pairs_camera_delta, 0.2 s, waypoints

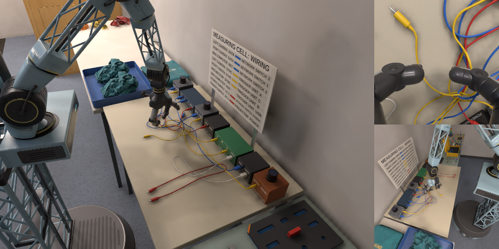R -134 -19 1354, -1 78 62, 47 -55 70, 32, tips 0 -28 157, 30 124 157, 0 27 160, -30 124 157. Base. Camera 909, 1 -79 -62

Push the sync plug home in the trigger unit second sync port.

position x=+18 y=-5 z=+5 rotation rx=+0.2 ry=-29.0 rz=-23.1 grip=+1 thumb thumb_x=+0 thumb_y=+1 thumb_z=+0 index index_x=+0 index_y=+0 index_z=+0 middle middle_x=+0 middle_y=+0 middle_z=+0 ring ring_x=+0 ring_y=+0 ring_z=+0 | base forward=+0 left=+0 turn_left=+0.0
